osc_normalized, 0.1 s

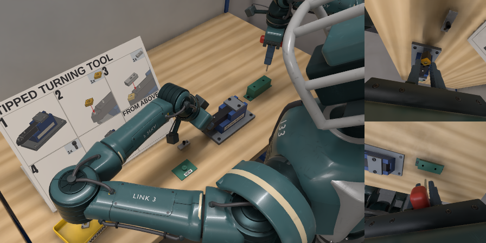R 373 -271 160, 0 0 -100, 47 -88 0, 17. L 365 8 80, 0 -57 -82, 100 0 1, 22. Base. Camera -57 495 785, 49 -46 -74, -68 -73 1

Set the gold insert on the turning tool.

[0.000, 0.000, 0.000, 0.000, 0.000, 0.000, 1.00, 0.000, 0.000, 0.000, 0.000, 0.000, 0.000, 0.31, 0.000, 0.000, 0.000]
